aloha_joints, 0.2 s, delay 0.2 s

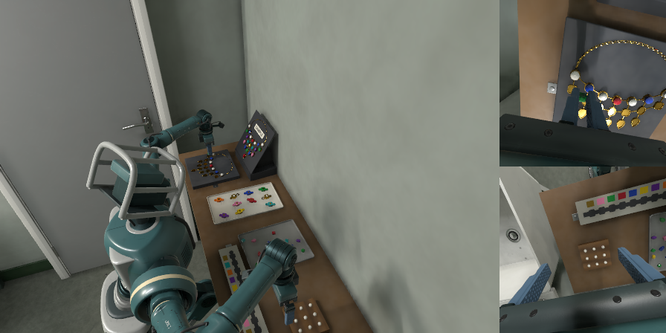R joints -10 123 30 112 -53 92 -145, 353 -326 237, 0 0 -100, 0 100 0, 110. L joints 78 87 -73 65 -92 95 -23, 356 665 64, 1 -1 -100, -1 -100 1, 13. Torso joints 255. Base. Camera 157 -792 1124, 21 75 -63, 95 -31 -5
[1.368, 1.522, -1.272, 1.142, -1.603, 1.651, -0.396, 0.12, -0.174, 2.149, 0.521, 1.960, -0.930, 1.606, -2.536, 1.00, 0.255, 0.000, 0.000, 0.000]

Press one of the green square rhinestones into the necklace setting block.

[1.370, 1.500, -1.263, 1.059, -1.627, 1.652, -0.444, 0.00, -0.174, 2.149, 0.521, 1.960, -0.930, 1.607, -2.535, 1.00, 0.255, 0.000, 0.000, 0.000]
